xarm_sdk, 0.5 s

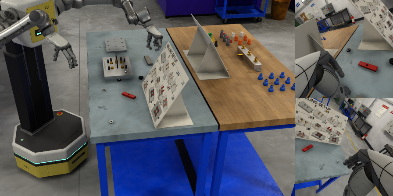R 580 -300 261, 0 0 -100, 100 0 0, 104, tips 9 -10 133, 25 112 135, 7 113 135, -11 113 131. L 714 327 107, 2 -17 -98, -100 4 -2, 14, tips 16 -29 122, 18 -72 124, 7 -47 80, -11 -43 71. Base. Camera 1725 -1398 1035, -44 72 -54, 85 52 0
right.set_servo_cartesian([580.2, -300.5, 260.7, -179.9, -0.1, 90.0])
right.set_gripper_position(850)
right.move_thumb(8.8, -9.9, 133.1)
right.move_index(24.9, 112.2, 134.9)
right.move_middle(6.5, 112.7, 135.3)
right.move_ring(-11.4, 113.1, 131.3)
left.set_servo_cartesian([714.3, 327.1, 107.5, -178.7, -9.9, -92.2])
left.set_gripper_position(113)
left.move_thumb(16.2, -29.4, 122.1)
left.move_index(17.6, -71.9, 123.6)
left.move_middle(7.0, -46.8, 80.2)
left.move_ring(-11.0, -43.1, 71.3)
base.move(0.0, 0.0, 0.0)

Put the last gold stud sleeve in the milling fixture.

right.set_servo_cartesian([580.4, -300.0, 260.7, -179.9, -0.1, 90.0])
left.set_servo_cartesian([754.3, 440.1, 57.2, -178.1, -10.1, -99.1])
left.set_gripper_position(109)
left.move_thumb(16.3, -29.7, 122.1)
left.move_index(17.5, -71.7, 123.5)
left.move_middle(6.2, -47.0, 80.0)
left.move_ring(-11.0, -43.1, 71.4)
